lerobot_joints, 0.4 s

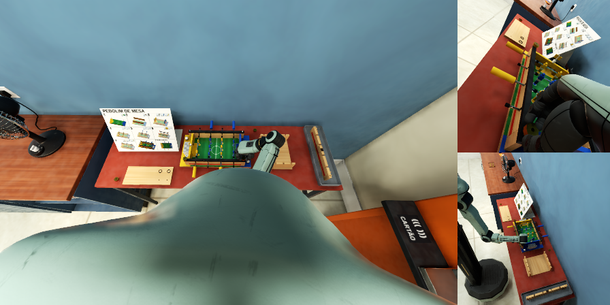R joints 18 10 93 38 -107 -91, 503 -11 118, 0 0 -100, 11 99 0, 16, tips 19 39 148, 30 75 149, 8 75 149, -13 52 67. Torso joints 804. Base. Head 10 62. Camera 92 11 945, 46 8 -88, 17 -99 0
{"j1.pos": 17.5, "j2.pos": 10.1, "j3.pos": 93.3, "j4.pos": 38.3, "j5.pos": -107.1, "j6.pos": -90.5, "grip.pos": 14, "thumb_x.pos": 19.1, "thumb_y.pos": 39.5, "thumb_z.pos": 147.7, "index_x.pos": 30.5, "index_y.pos": 74.8, "index_z.pos": 148.9, "middle_x.pos": 7.8, "middle_y.pos": 75.3, "middle_z.pos": 149.3, "ring_x.pos": -13.4, "ring_y.pos": 52.0, "ring_z.pos": 67.0, "t1.pos": 803.8, "forward.pos": 0.0, "left.pos": 0.0, "turn_left.pos": 0.0, "pan.pos": 9.9, "tilt.pos": 62.1}

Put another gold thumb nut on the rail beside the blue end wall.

{"j1.pos": 17.5, "j2.pos": 10.0, "j3.pos": 92.2, "j4.pos": 38.0, "j5.pos": -106.3, "j6.pos": -91.2, "grip.pos": 1, "thumb_x.pos": 21.2, "thumb_y.pos": 50.1, "thumb_z.pos": 144.0, "index_x.pos": 29.6, "index_y.pos": 70.3, "index_z.pos": 147.9, "middle_x.pos": 7.8, "middle_y.pos": 68.3, "middle_z.pos": 146.4, "ring_x.pos": -13.4, "ring_y.pos": 52.1, "ring_z.pos": 67.0, "t1.pos": 803.3, "forward.pos": 0.0, "left.pos": 0.0, "turn_left.pos": 0.0, "pan.pos": 10.0, "tilt.pos": 62.1}
